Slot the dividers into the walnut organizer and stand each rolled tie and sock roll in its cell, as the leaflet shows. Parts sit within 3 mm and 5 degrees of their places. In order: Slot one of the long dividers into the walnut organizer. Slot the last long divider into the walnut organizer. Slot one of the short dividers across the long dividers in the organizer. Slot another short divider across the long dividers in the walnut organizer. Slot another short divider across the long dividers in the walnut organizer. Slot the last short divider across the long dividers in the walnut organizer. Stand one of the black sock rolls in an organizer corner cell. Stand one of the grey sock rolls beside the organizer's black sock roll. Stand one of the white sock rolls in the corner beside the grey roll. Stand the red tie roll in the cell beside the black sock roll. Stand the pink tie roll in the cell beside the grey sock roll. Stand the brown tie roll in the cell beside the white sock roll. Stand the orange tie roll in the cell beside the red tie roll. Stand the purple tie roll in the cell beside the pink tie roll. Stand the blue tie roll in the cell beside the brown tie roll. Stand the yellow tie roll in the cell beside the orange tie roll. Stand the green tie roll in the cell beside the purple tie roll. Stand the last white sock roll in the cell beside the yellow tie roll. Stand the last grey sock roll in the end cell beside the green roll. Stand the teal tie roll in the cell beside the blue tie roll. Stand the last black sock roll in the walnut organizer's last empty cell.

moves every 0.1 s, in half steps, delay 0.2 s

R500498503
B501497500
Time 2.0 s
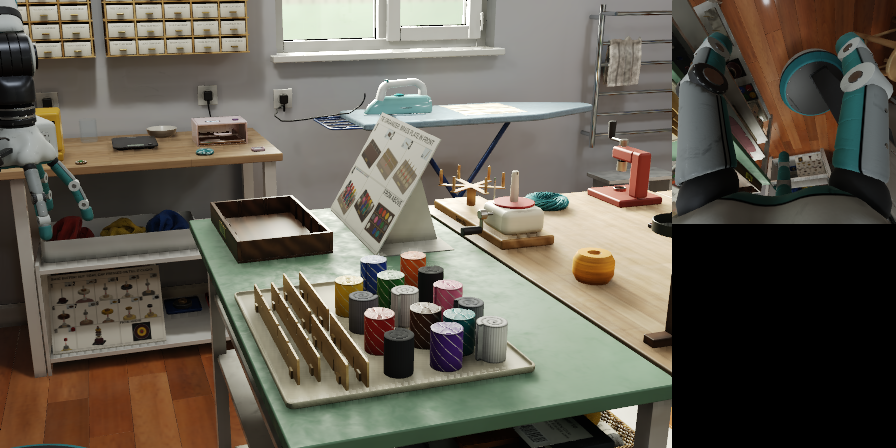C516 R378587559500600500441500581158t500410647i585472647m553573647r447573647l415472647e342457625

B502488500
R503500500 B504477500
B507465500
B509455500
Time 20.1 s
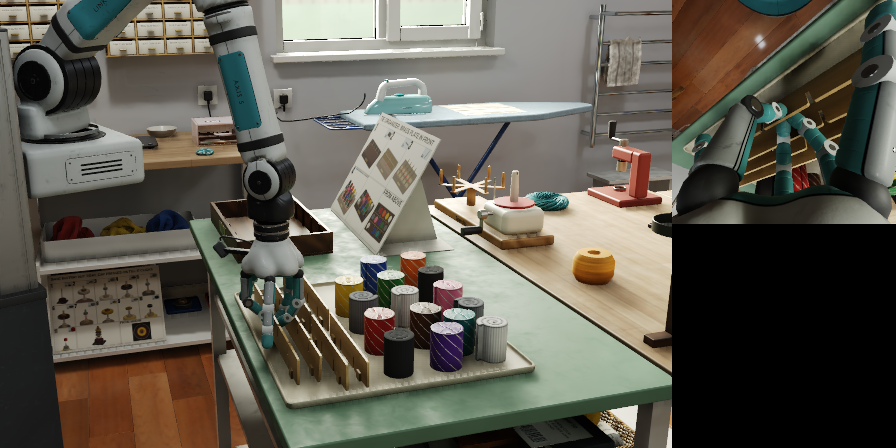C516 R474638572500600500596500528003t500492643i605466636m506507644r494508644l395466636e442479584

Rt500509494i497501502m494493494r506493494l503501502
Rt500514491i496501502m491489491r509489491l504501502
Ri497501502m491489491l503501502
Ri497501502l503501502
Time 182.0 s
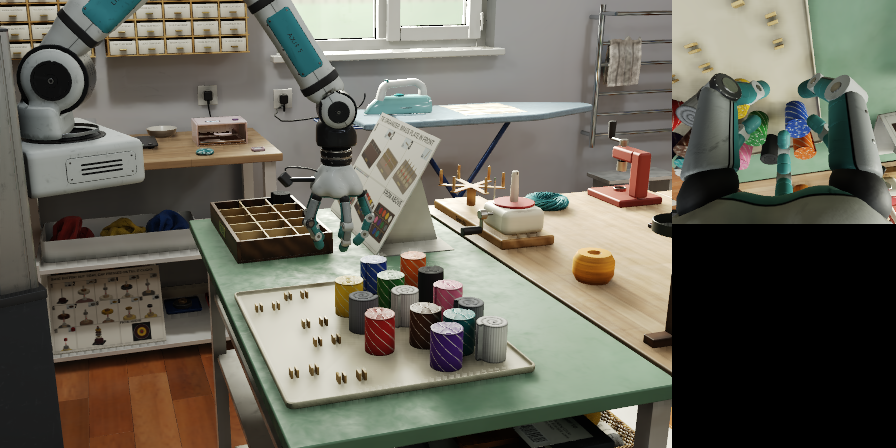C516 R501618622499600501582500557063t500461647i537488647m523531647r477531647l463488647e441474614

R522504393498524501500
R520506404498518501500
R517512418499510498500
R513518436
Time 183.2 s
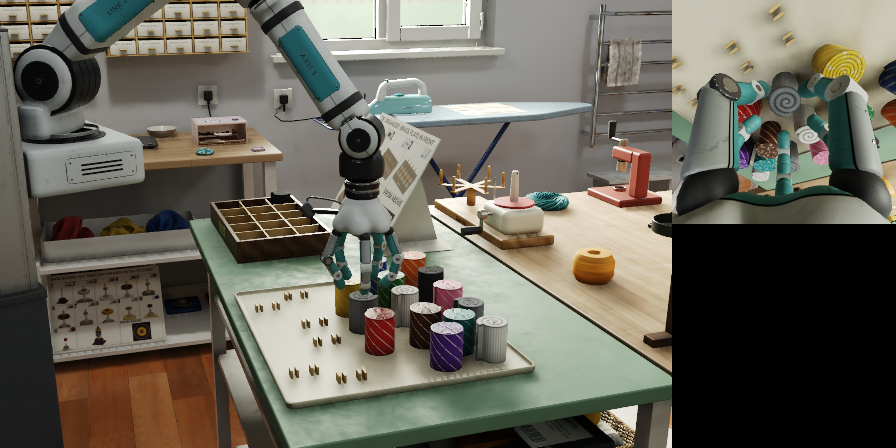C516 R511623583500600500593500538063t500461647i537488647m523531647r477531647l463488647e447482595

R497520507
R498520504
R498518501500500500500
R498516501
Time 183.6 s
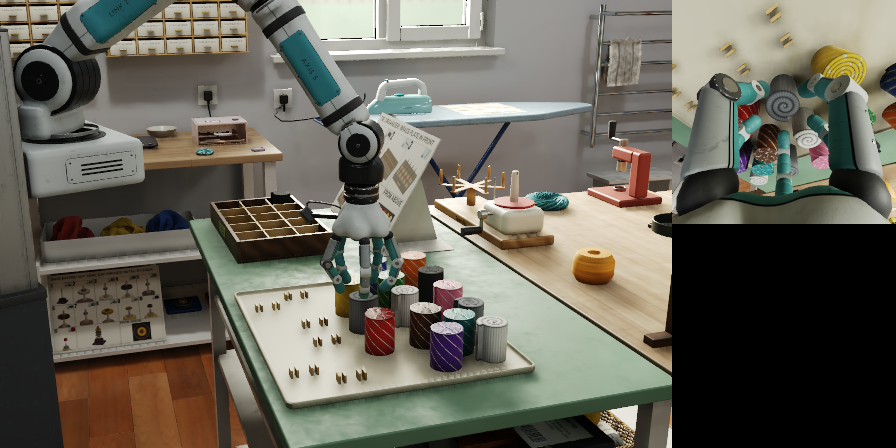C516 R511626584500600500593500537063t500461647i537488647m523531647r477531647l463488647e448484595

R498514501
R497510500
R497506500
hold
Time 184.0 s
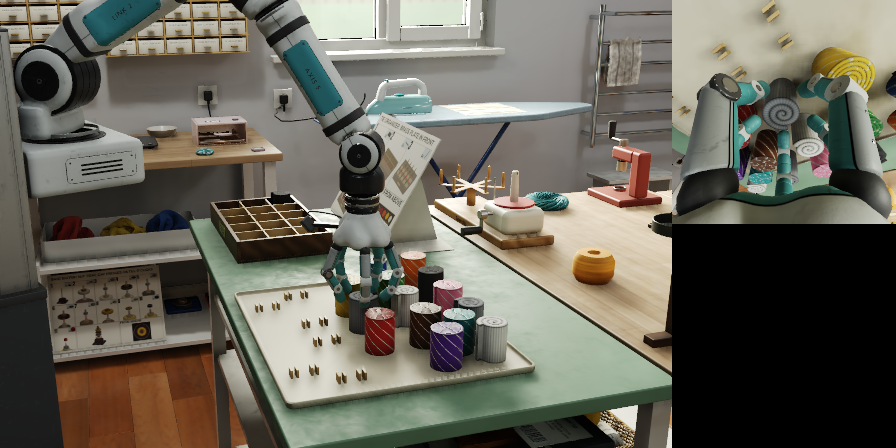C516 R512630584500600500593500537063t500461647i537488647m523531647r477531647l463488647e450486595

hold
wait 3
R497498502
R495498504
hold
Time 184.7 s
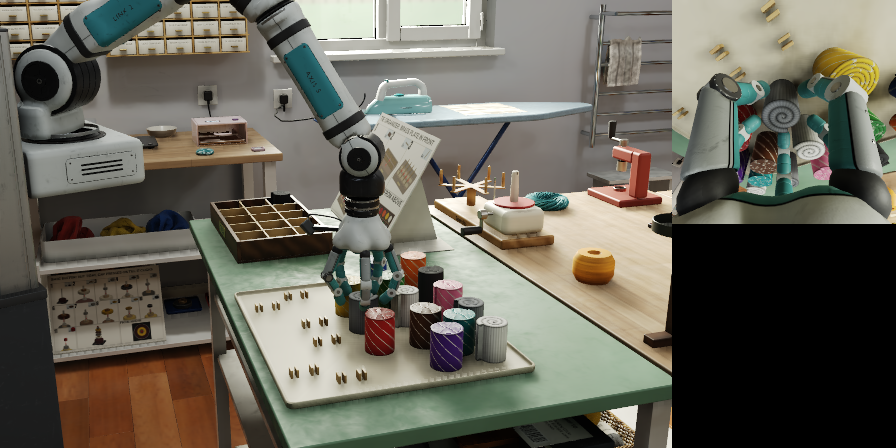C516 R511631584500600500593500537063t500461647i537488647m523531647r477531647l463488647e451487595

R497498500
hold
Rt500503500i498501500m498498500r501498500l502501500
Rt500506500i495502500m496495500r504496500l506502500
Rt500509500i492503500m494493500r505493500l509503500
Rt500510500i490503500m494491500r506491500l510503500
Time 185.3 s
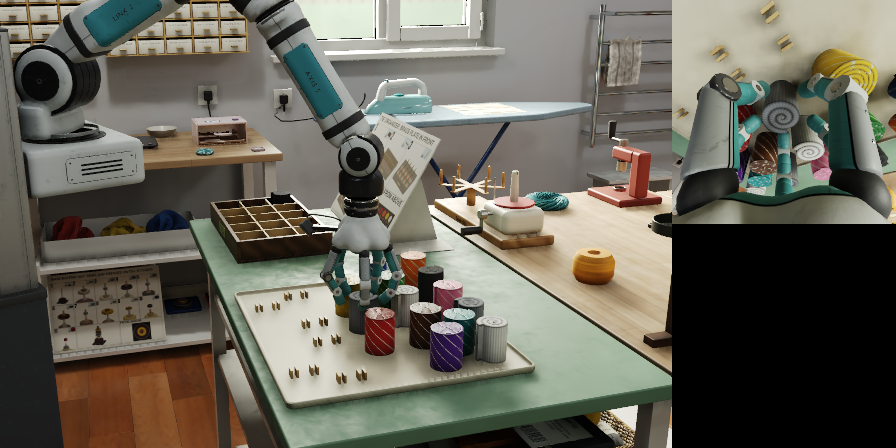C516 R511631584500600500593500537062t500461647i537488647m523531647r477531647l463488647e451487595

Rt500506500i490503500m496495500r503495500l501500500
Rt500500499i495501500m499499499r500500499l499500499
Rt500506497i496501497m495494496r505493496l509503496
Rt500511495i491503495m492489494r509488494l516506494
